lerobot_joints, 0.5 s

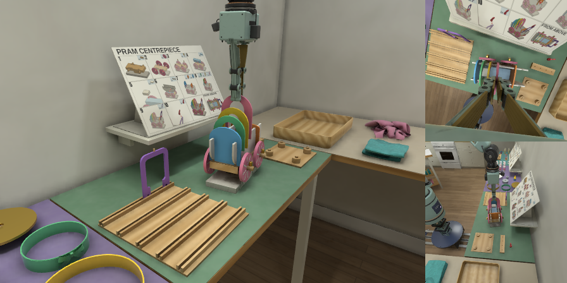R joints 4 34 101 0 45 -13, 794 -49 294, 0 0 -100, 17 -99 0, 5. Torso joints 192. Base. Camera 302 731 462, 57 -75 -34, -80 -61 0
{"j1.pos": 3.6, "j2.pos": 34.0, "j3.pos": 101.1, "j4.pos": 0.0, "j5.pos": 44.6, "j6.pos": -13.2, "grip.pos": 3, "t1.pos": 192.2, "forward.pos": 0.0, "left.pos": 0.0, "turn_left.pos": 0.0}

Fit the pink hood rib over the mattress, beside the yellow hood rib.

{"j1.pos": 3.6, "j2.pos": 34.6, "j3.pos": 101.7, "j4.pos": -0.1, "j5.pos": 43.3, "j6.pos": -13.2, "grip.pos": 0, "t1.pos": 192.2, "forward.pos": 0.0, "left.pos": 0.0, "turn_left.pos": 0.0}
